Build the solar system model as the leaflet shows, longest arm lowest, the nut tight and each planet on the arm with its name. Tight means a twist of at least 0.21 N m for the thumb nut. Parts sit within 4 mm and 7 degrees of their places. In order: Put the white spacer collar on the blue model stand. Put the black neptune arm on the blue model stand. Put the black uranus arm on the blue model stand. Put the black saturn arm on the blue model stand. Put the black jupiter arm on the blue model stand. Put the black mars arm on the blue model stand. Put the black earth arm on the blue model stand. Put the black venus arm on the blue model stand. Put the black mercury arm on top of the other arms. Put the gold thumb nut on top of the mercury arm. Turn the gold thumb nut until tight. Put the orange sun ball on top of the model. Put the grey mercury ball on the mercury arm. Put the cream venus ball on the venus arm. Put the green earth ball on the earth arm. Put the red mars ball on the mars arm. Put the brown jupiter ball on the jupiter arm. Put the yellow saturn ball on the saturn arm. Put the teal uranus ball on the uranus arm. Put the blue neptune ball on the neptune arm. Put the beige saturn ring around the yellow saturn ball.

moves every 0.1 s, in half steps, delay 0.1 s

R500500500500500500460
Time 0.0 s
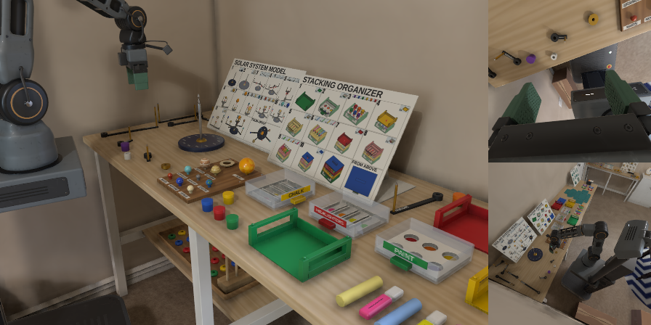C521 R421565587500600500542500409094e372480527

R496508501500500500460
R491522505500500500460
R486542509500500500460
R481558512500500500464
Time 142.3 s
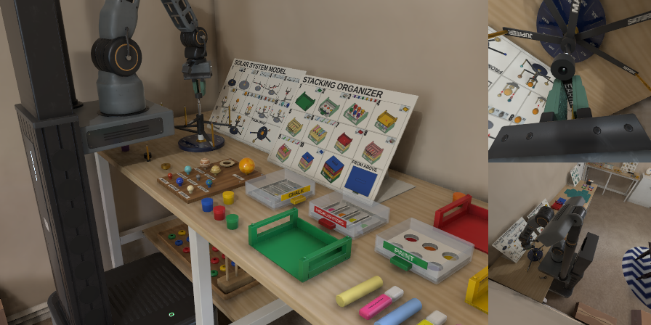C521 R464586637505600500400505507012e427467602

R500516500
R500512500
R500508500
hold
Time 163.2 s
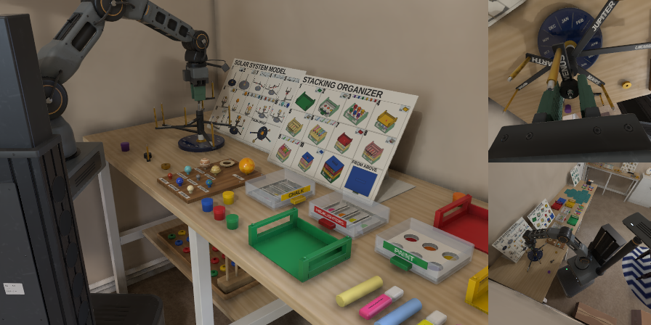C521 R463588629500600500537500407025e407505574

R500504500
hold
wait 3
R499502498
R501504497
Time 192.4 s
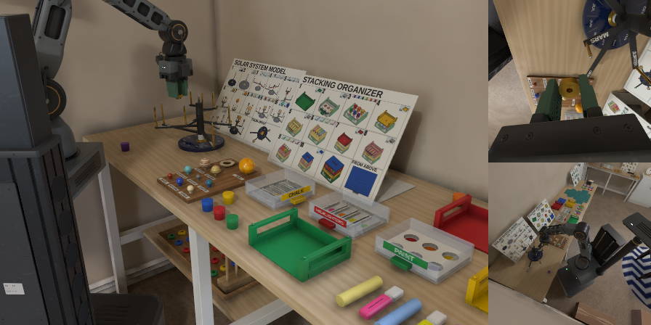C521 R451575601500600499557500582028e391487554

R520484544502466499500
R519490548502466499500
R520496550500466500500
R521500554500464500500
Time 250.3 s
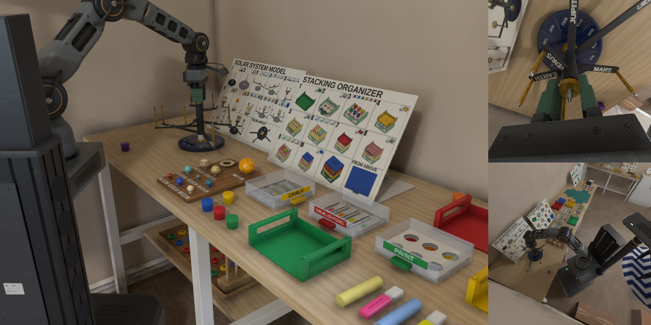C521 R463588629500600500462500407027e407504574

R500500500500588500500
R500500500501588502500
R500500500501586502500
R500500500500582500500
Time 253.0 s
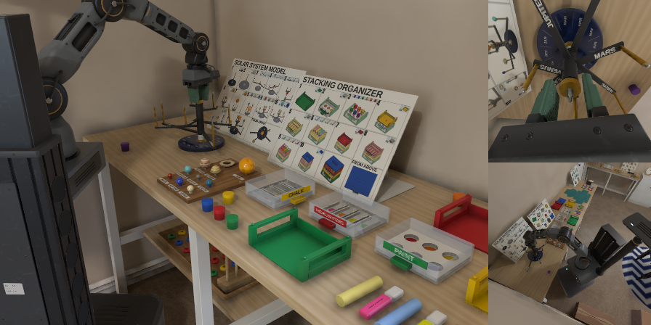C521 R463588629500600500455500411036e407504574

R500500500500406500500
R500500500500424500500
R500500500500450500500
hold
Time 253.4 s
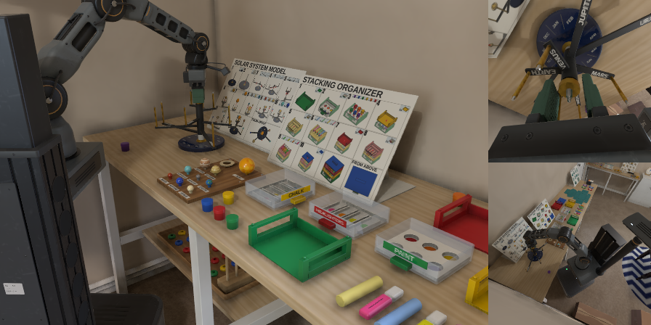C521 R463588629500600500517500402036e407504574

R500500500500494500500
hold
hold
R500500500500502500496
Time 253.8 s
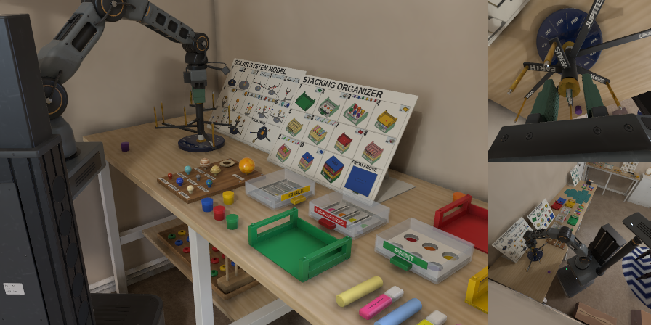C521 R463588629500600500520500402036e407504574

hold
hold
hold
R500500500500500500496
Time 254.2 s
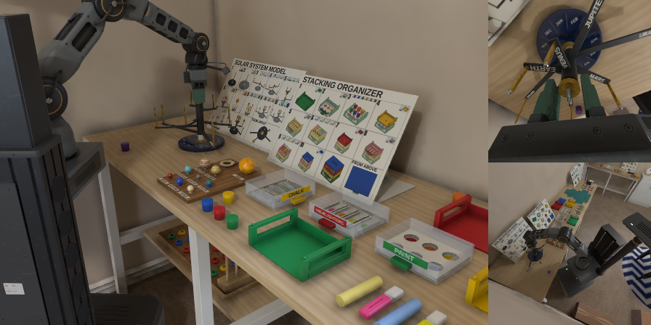C521 R463588629500600500519500402032e407504574

hold
R500500500500500500496
hold
hold
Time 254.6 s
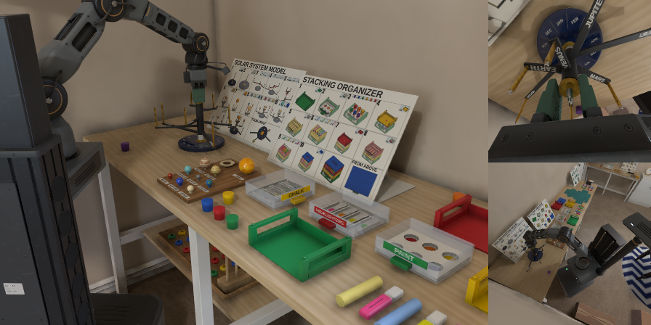C521 R463588629500600500520500402027e407505574

hold
R499500498500510500496
R499500498500530500500
R499500498500554500500
R500500500500574500500
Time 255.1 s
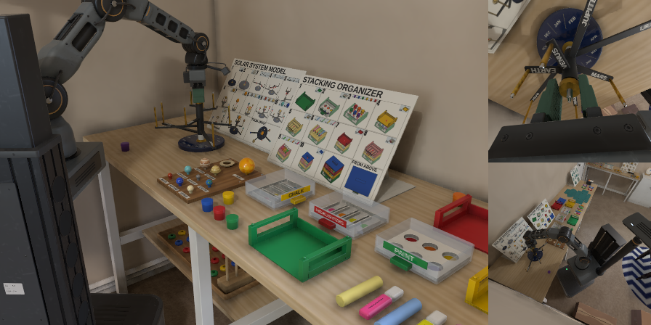C521 R463588629500600500493500400027e407504574

R500500500498586501500
R500500500498588501500
R501500497500588500500
R501500497500588500500
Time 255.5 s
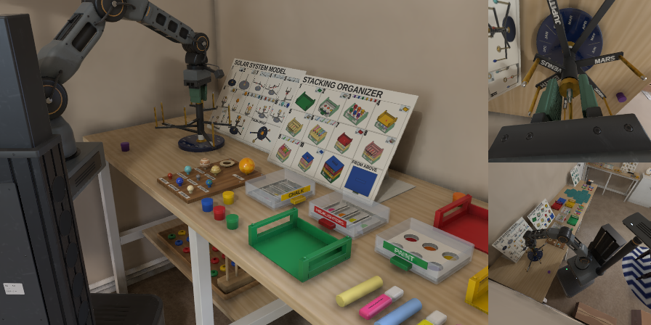C521 R463588629500600500441500419027e407504574

R501500497500586500500
R500500500500584500500
R500498500500572500500
R500498500500554500500
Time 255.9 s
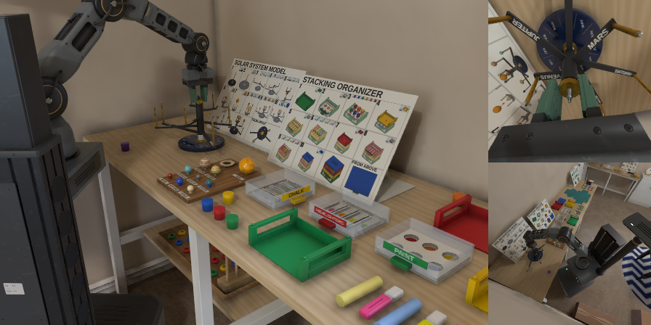C521 R463588629500600500406500465027e407504574

R500498500500534500500
R500498500500516500500
hold
hold
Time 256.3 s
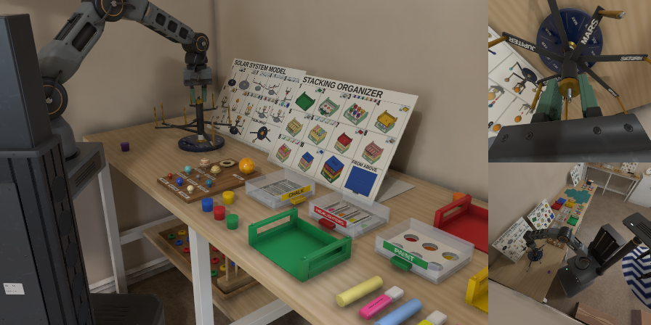C521 R463588629500600500402500480027e407504574

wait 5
R502496499500500500514
R500496500500500500509
hold
hold
hold
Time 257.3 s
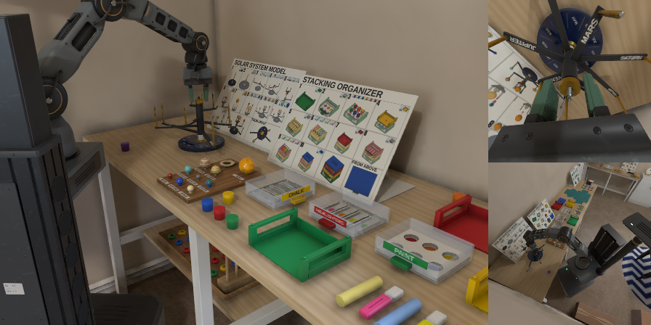C521 R463588629500600501402500480038e407504574

hold
hold
hold
R500500500498486501500
R499500498500460500500
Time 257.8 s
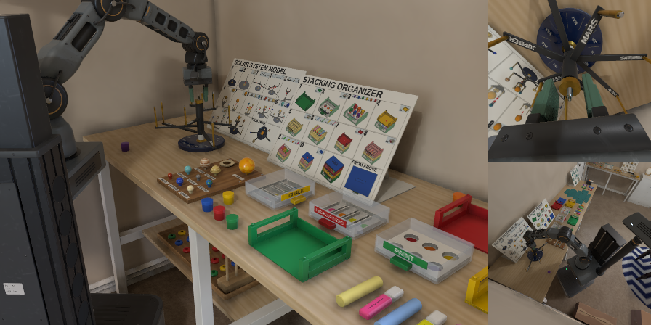C521 R463588629500600500404500473036e407504574

R499500498500434500500
R501502497500414500500
R501502502500400500500
R501502502500396500500
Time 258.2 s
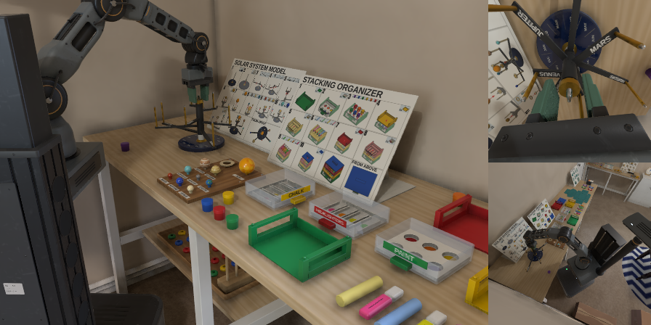C521 R463588628500600500431500427036e407504574

R498500501500394500500
R500500500500396500500
R500498500500406500500
R500498500500426500500
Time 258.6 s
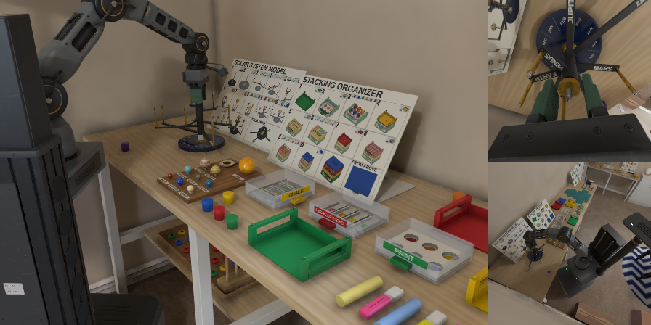C521 R463588629500600500504500400036e407504574

R500500500500450500500
R500500500500476500500
R500500500
hold
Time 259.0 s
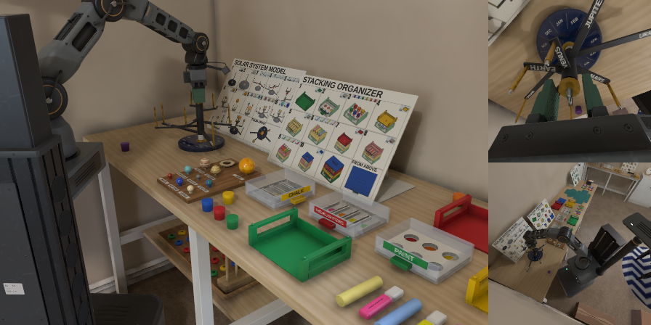C521 R463588629500600500520500402036e407504574

hold
hold
hold
R500502500
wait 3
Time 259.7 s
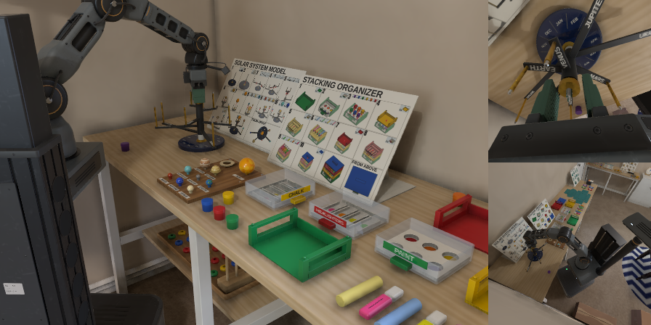C521 R463588629500600500520500402036e407504574

R500500500500500500496
hold
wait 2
R500500500500500500496
hold
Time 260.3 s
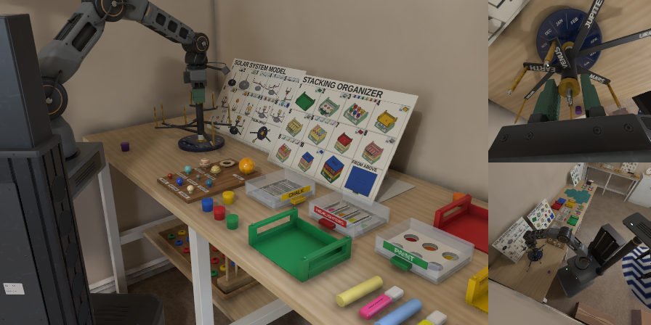C521 R463588629500600500520500402028e407504574

R499500498500500500496
hold
R499500498500500500496
hold
R499500498500512500500
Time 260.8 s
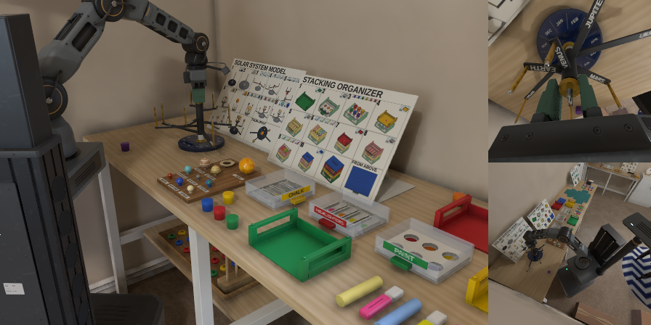C521 R463588629500600500520500402027e407504574

R499500498500532500500
R499500498500554500500
R499500498500574500500
R501500497500586500500
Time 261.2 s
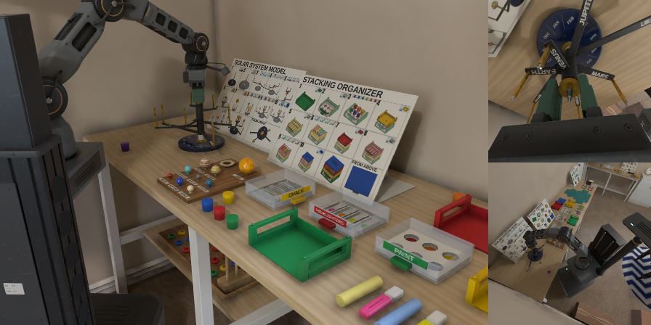C521 R463588629500600500493500400027e407504574

R501500497500588500500
R501500497500590500500
R501500497500590500500
R501500497500588500500
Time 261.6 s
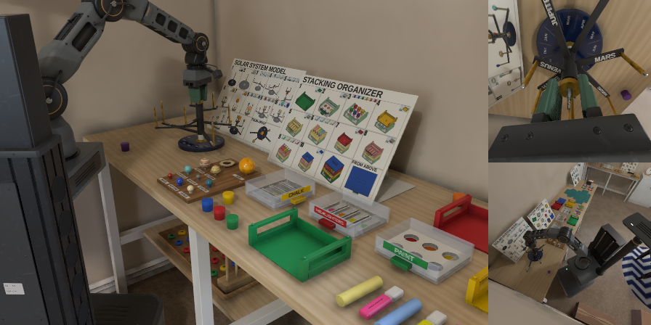C521 R463588629500600500436500423027e407504574

R501500497500584500500
R501500497500574500500
R501500497500558500500
R501500497500536500500
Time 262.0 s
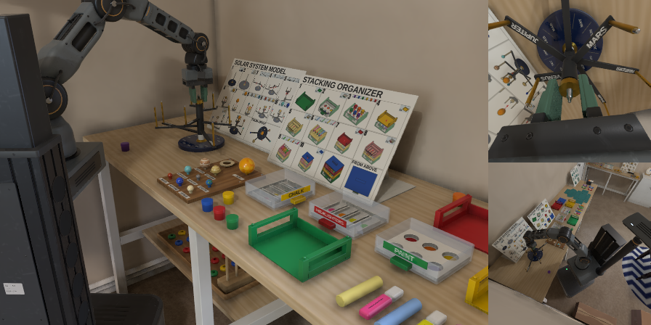C521 R463588629500600500405500469027e407504574

R501500497500518500500
hold
hold
R501500497500500500514
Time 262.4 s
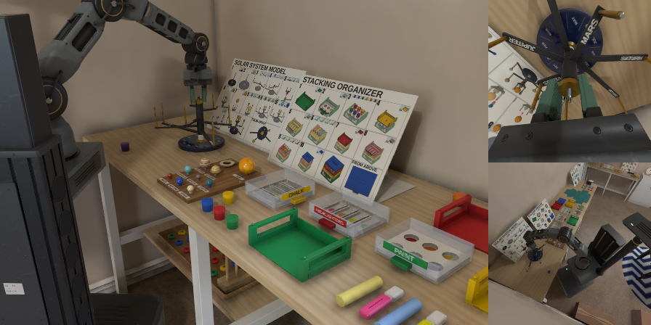C521 R463588629500600500402500480027e407504574

R501500497500500500509
hold
hold
hold
hold
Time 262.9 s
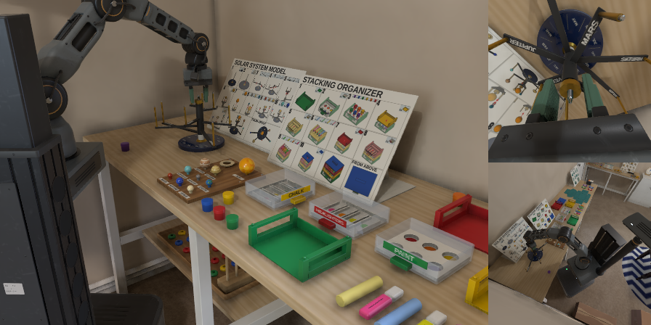C521 R463589628500600500402500480036e407504574

R498498501500496500500
R500498500500474500500
R500500500500446500500
R500500500500420500500
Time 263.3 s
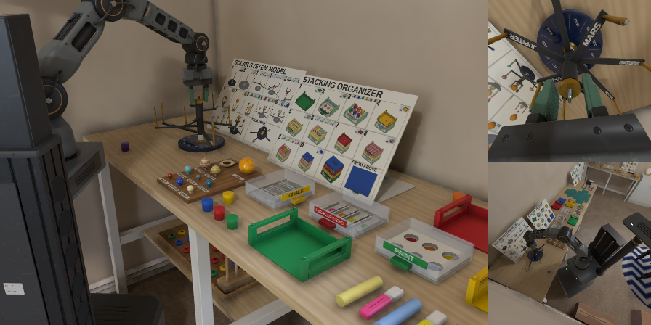C521 R463588628500600500407500462036e407504574

R500500500500404500500
R501500502500398500500
R501500502500396500500
R500500500500396500500
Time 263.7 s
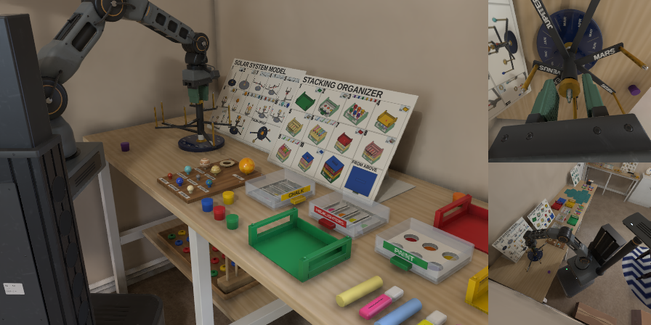C521 R463588629500600500463500407036e407504574

R500500500500398500500
R500500500500416500500
R500500500500436500500
R500500500500464500500
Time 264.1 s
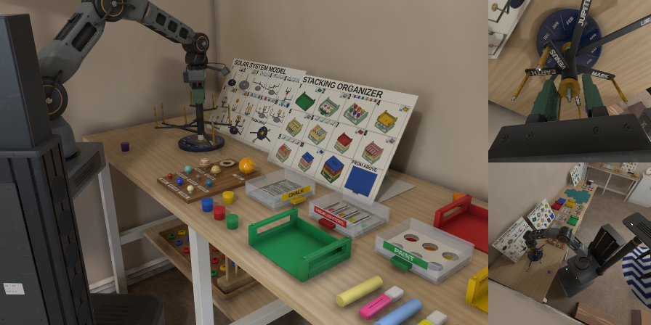C521 R463588629500600500514500401036e407504574

hold
hold
hold
R500500500500500500496
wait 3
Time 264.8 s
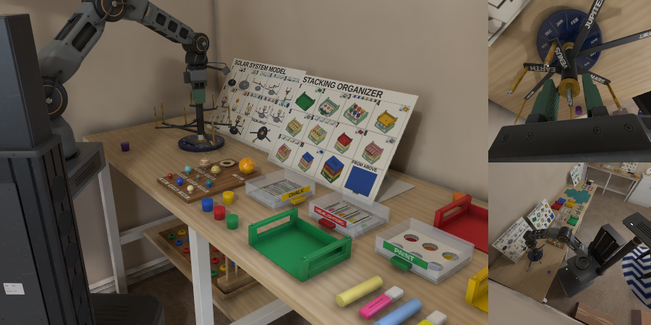C521 R463588629500600500520500402036e407505574

hold
R500500500500500500496
hold
R500500500500500500496
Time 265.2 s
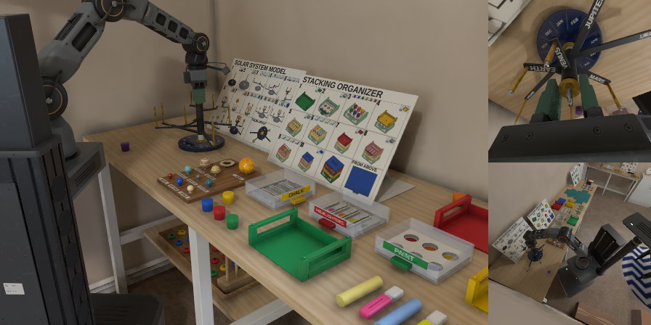C521 R463588629500600500520500402028e407505574

hold
R499500498500500500496
R499500498500510500500
R499500498500528500500
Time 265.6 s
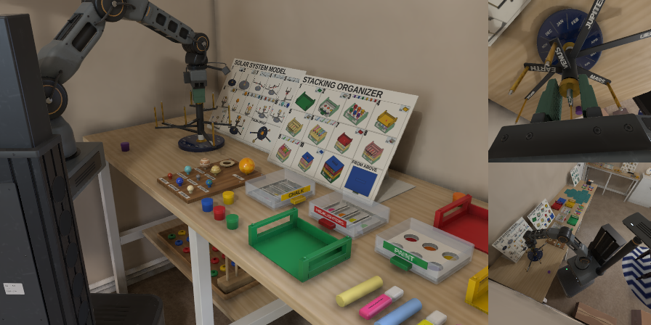C521 R463588629500600500519500402027e407504574

R499500498500548500500
R499500498500564500500
R499500498498570501500
R499500498498572501500
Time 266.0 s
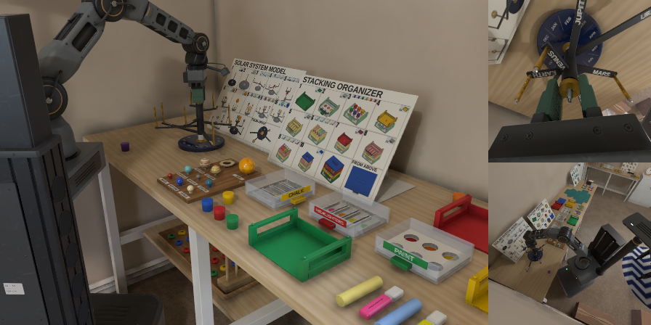C521 R463588629500600500483500401027e407505574

R499500498500572500500
R500500500500574500500
R500500500500572500500
R500500500500572500500
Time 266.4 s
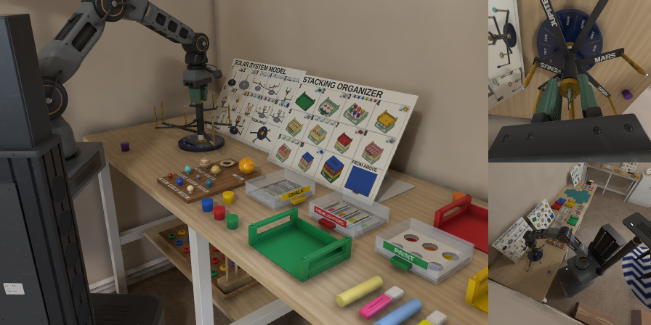C521 R463588629500600500436500423027e407505574

R500500500500570500500
R500500500500570500500
R500500500500560500500
R500500500500546500500
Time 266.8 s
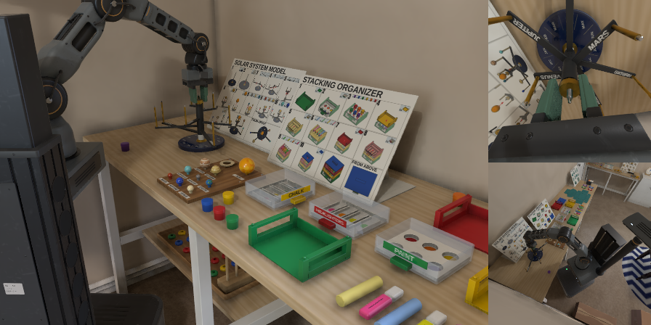C521 R463588628500600500407500463027e407504574

R500500500500530500500
hold
R500500500500504500500
hold
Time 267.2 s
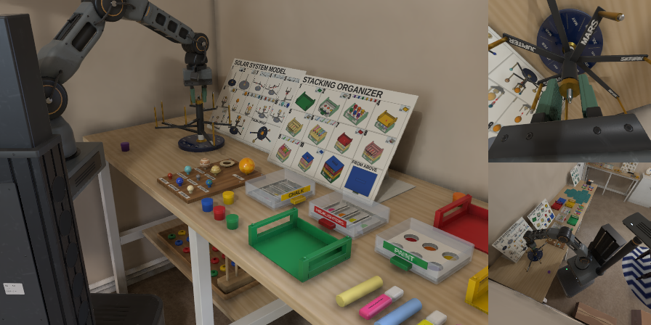C521 R463588628500600500402500480027e407504574

hold
R500500500500500500514
R500500500500500500509
hold
hold
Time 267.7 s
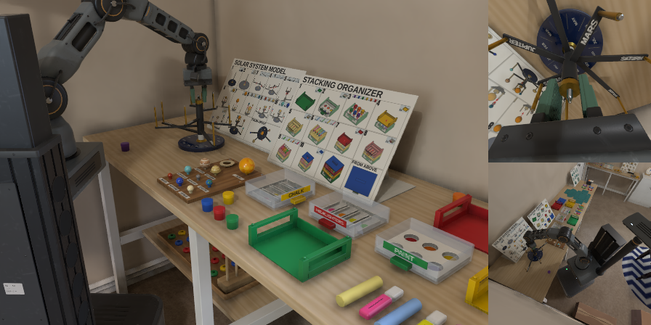C521 R463588628500600500402500480041e407504574

R500500500500486500500
R500500500500460500500
R500500500500432500500
R500500500500412500500
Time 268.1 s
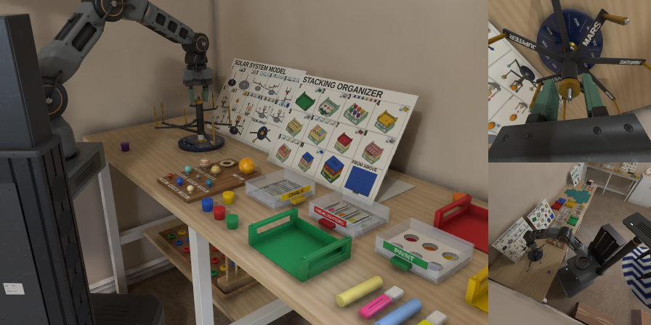C521 R463589628500600500407500463036e407504574

R500500500500400500500
R500500500500396500500
R500500500500394500500
R500500500500396500500
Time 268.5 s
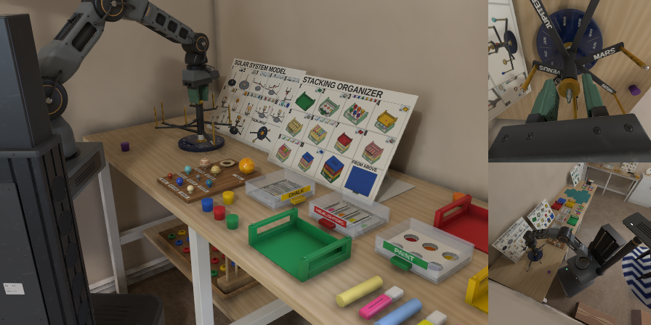C521 R463589629500600500463500407036e407504574

R500500500500406500500
R501500502500424500500
R501500502500450500500
R500500500500476500500
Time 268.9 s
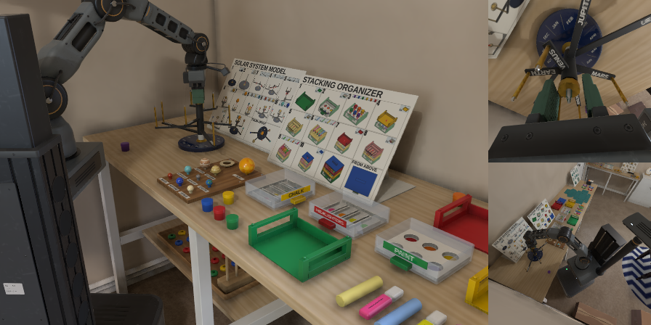C521 R463589629500600500517500401036e407505574

hold
hold
hold
R500500500500502500496
hold
